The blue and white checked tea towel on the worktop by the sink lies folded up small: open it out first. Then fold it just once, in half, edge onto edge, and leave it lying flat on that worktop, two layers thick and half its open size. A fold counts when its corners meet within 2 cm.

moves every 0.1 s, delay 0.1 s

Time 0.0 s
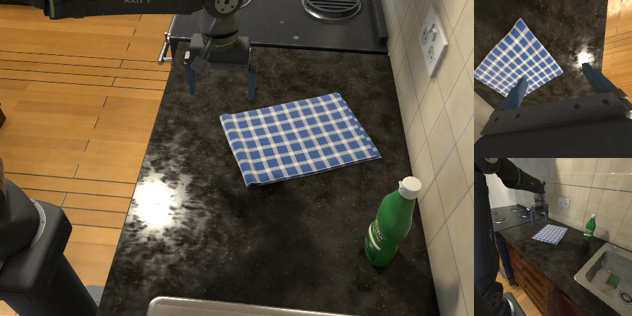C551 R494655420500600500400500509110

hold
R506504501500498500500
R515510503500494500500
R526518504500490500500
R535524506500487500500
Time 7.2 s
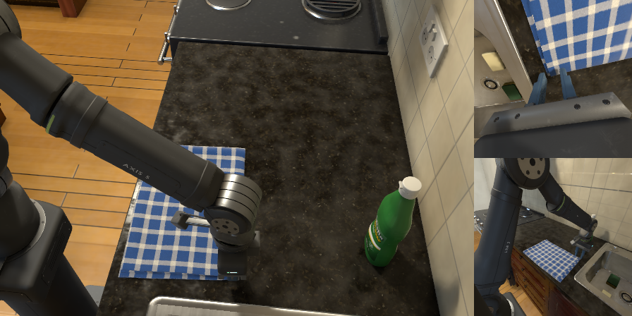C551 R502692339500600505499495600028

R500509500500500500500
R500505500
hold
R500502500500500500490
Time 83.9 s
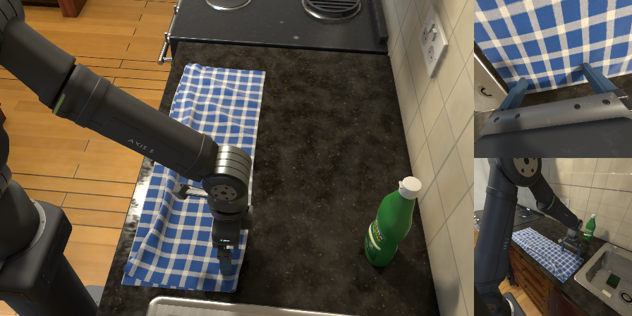C551 R500696354500600500507500600110

hold
hold
R500493500
R499484500
R494480499500499500500
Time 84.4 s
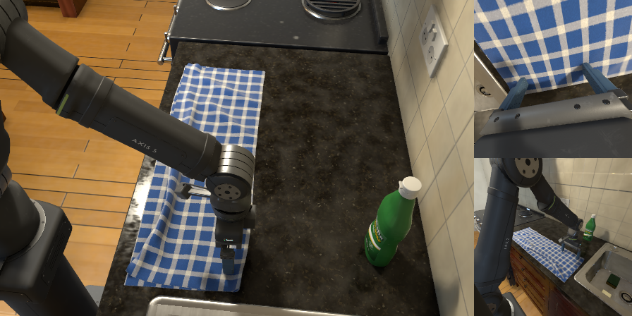C551 R501695355500600500506500600110

R488480497500497500486
R481483494500487500500
R477486493500475500472
R476490493500468500500
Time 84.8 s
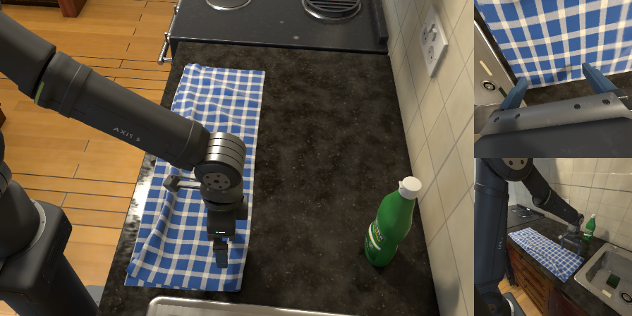C551 R496687353500600500497500600110

R479494494500466500476
R480497495500466500500
R480497495500465500486
R479496494499465500500
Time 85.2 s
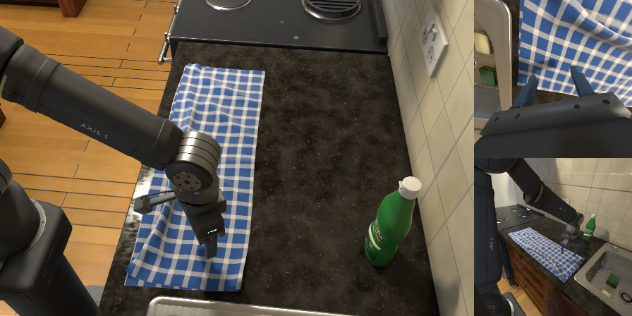C551 R486684350500600500450500587067

R480497494499466501484
R478497494500465501500
R475498493500467500497
R468500491500474500500
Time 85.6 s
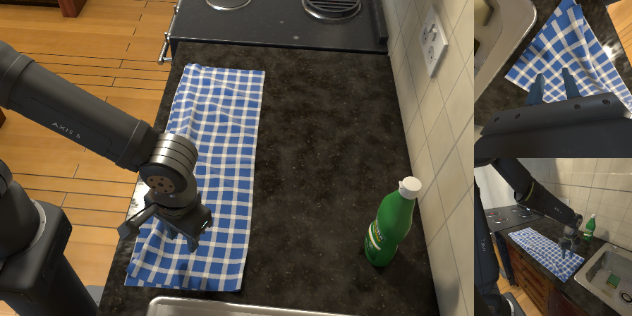C551 R477682348500600500413500550037

R463503490500484501500
R467504491500492500500
R473503493500496500500
R481503495
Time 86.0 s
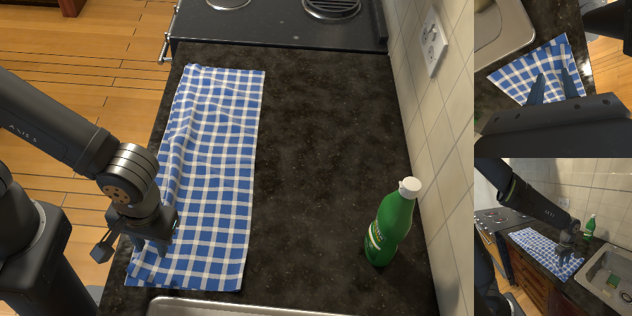C551 R463683343500600500403500524034

R485502496499499501500
R492501497
R497501499500500500500
hold
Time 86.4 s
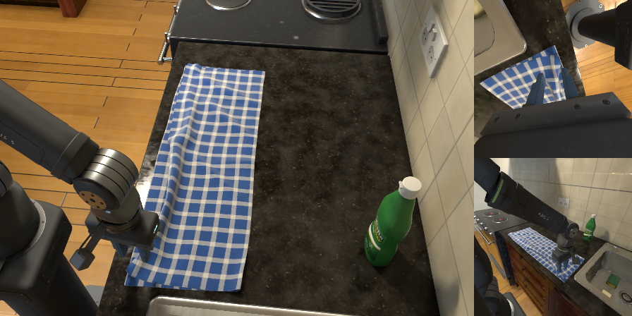C551 R457684341500600500402500522034

hold
hold
R500501499500513500500
R499503499500527500500
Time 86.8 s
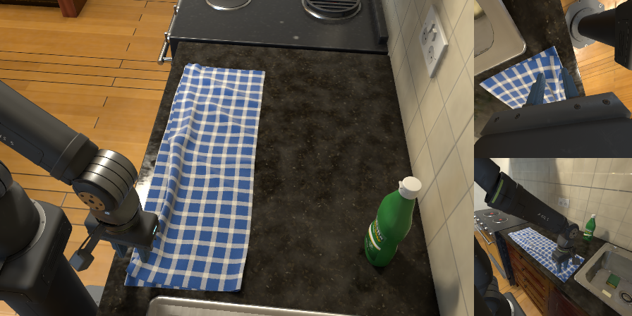C551 R456684341500600500403500525034

R499504499501532500500
R499504499501533500500
R499504499501532501500
R499504499501532501500
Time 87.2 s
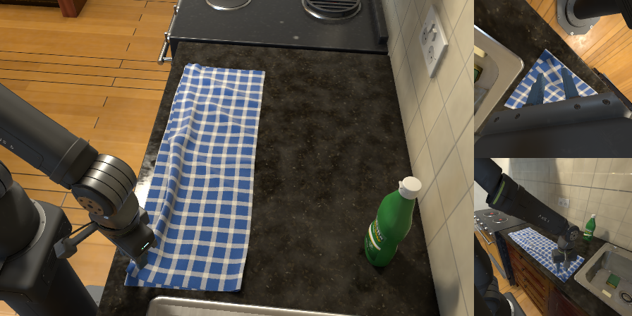C551 R456686341500600501426499567034

R499504498501532500500
R499504498500533500500
R499504498500532501500
R499504499501532500500
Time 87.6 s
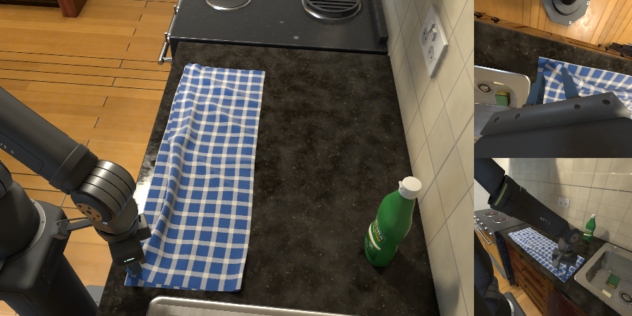C551 R456688340500600502465498594034

R499504499501533500500
R499505499501532500500
R499507499501529501500
R499510499500525501500
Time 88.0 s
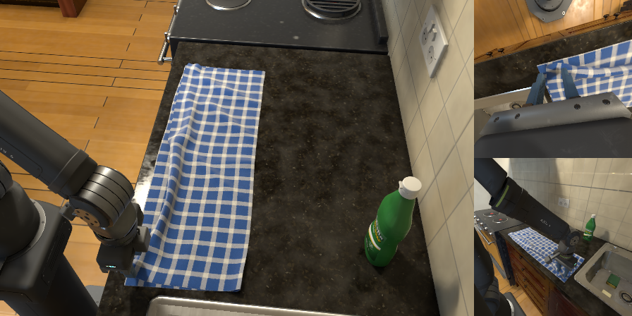C551 R455690340501600503513497599034

R500513499500516500500
R500513500
R500511500500501500500
R500508500500500500466
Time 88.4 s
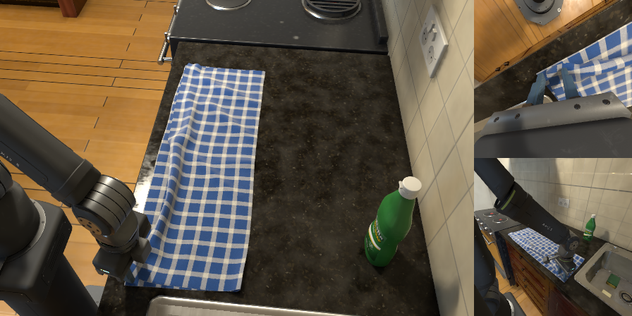C551 R455695339501600503532497595034

R500504500
R500503500
hold
hold
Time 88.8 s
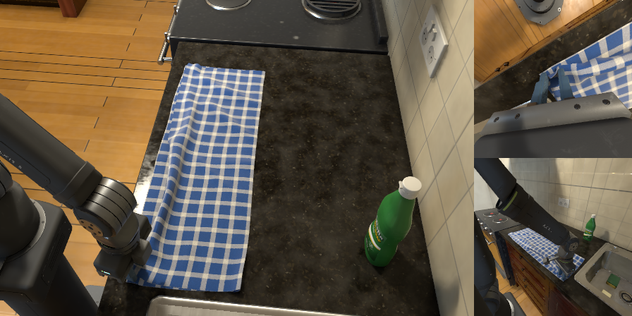C551 R455696339501600503532497595011

hold
hold
R499499501
R500495502
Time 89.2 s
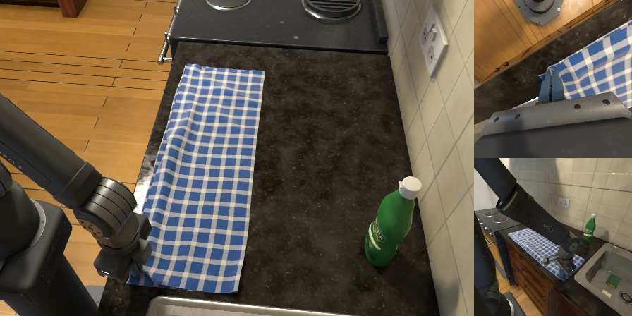C551 R455696339501600503532496595002

R501490503
R501486503
R501490502
hold
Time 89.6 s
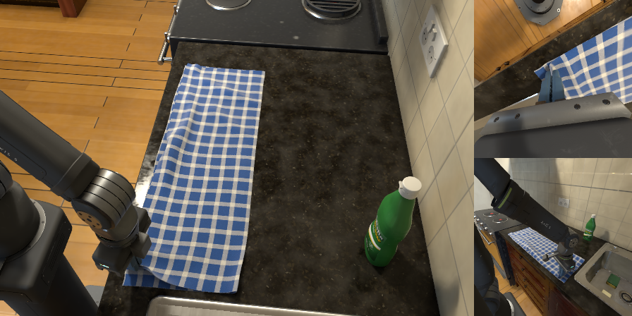C551 R455691341501600503532497595002

hold
hold
R501491498499496500500
R503481497499492500500
R503477496499491500500
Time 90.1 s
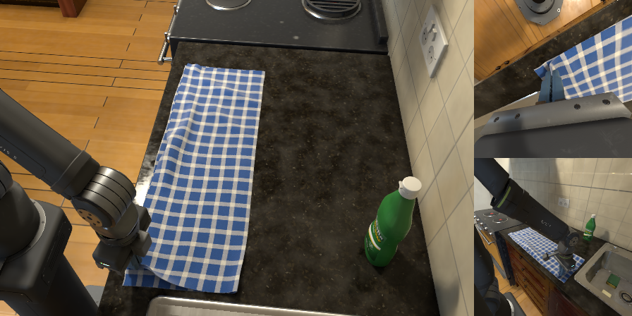C551 R456690340501600503530497595002

R503480496499491501500
R500493496499490501500
R498508495499491500500
R496517496499493500500
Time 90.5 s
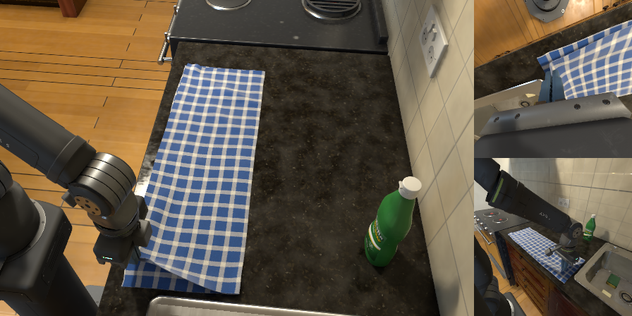C551 R457682339500600501516499599002

R496520497499495500500
R496519498
R497516499
R498512499
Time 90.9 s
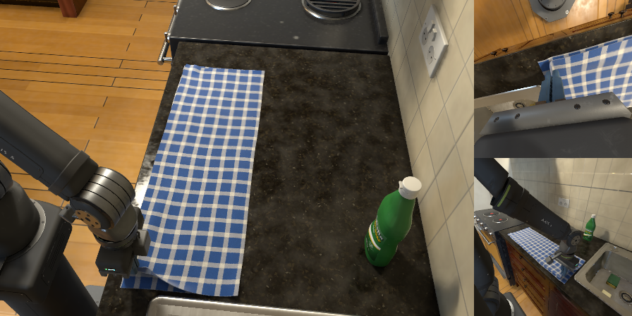C551 R455690337500600500509500600002

R499509499
hold
hold
hold
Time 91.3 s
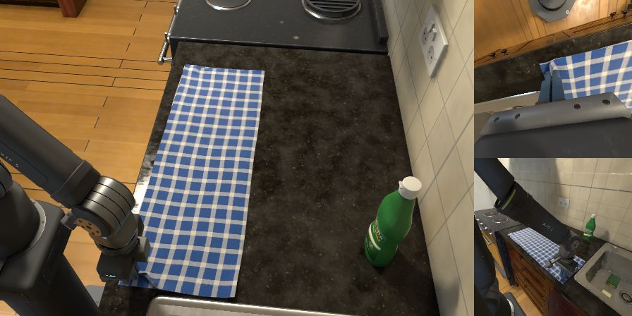C551 R455694337500600500509500600002

hold
R500500500513499499500
R499500500527499498500
R500499500532500497500
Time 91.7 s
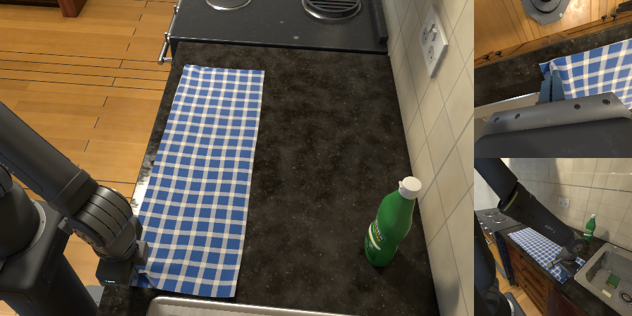C551 R455694337501599513508487599002

R501498500532500496500
R501498500532500496500
R500499500531500497513
R500499500519500498500
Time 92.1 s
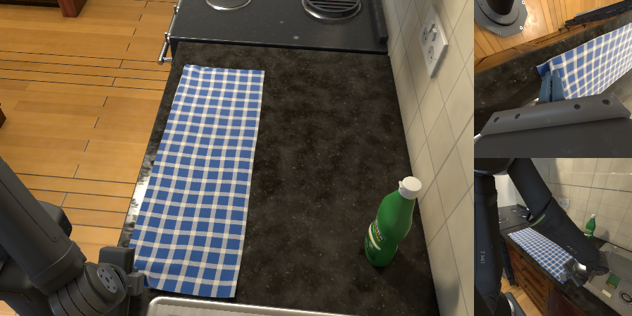C551 R455693337505582558507442581002

R500500500507500499500
hold
hold
hold
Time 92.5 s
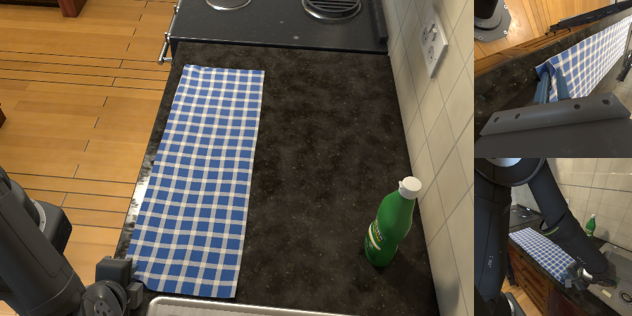C551 R455693337506574567506433574015

R500500500
hold
R500499496
R499495490
R498491483500500500503
R497488478
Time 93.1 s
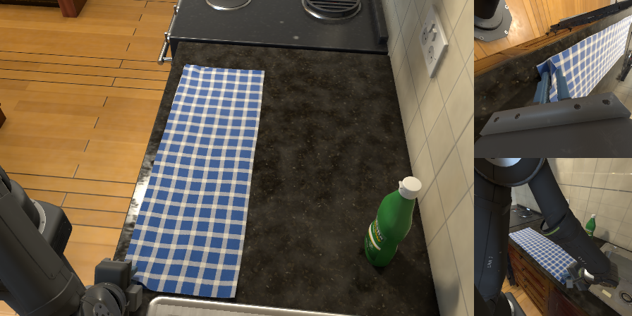C551 R455692335506574567506433574015

R497484476500500500515
R498478479
R505473485493500501533
R515471493482500502500
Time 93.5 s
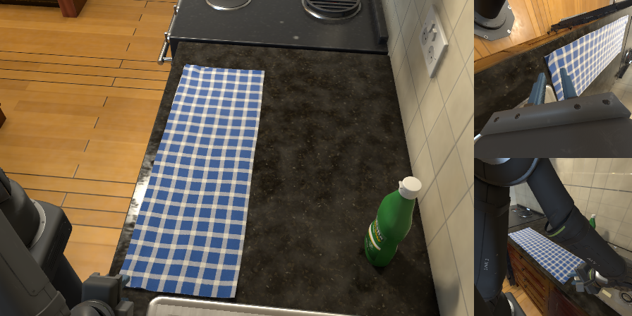C551 R454685325506574567506433574030

R523470498474500503527
R525469499471500503500
R525470498472500503523
R524470498473500503500
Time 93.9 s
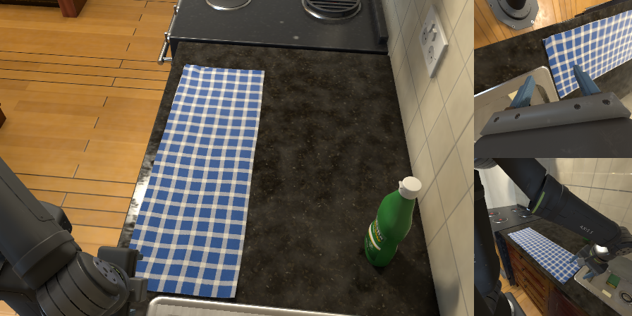C551 R462672323503592538508462592078

R520474498477500502512
R515479499483500501500
R511486499489500501500
R504495499495500500500
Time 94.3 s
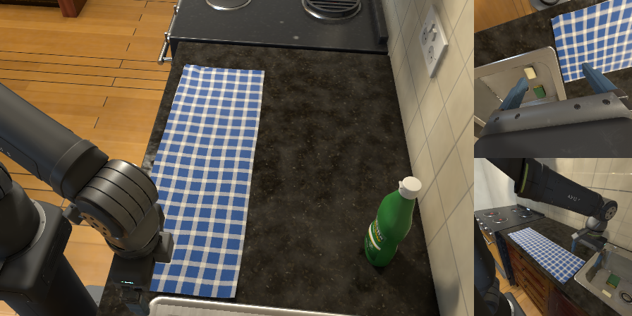C551 R471660323501600504508496600110

R501499500
R500500500500500500500
hold
hold
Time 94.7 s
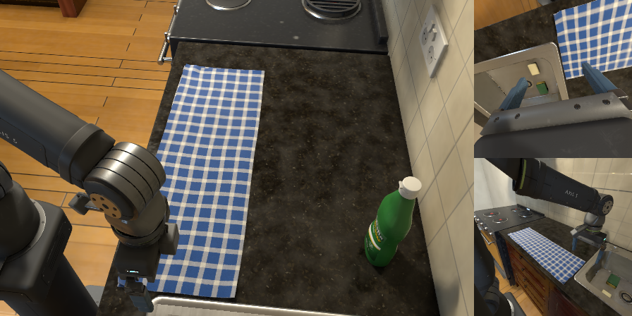C551 R472659323500600500508500600110

hold
hold
hold
hold
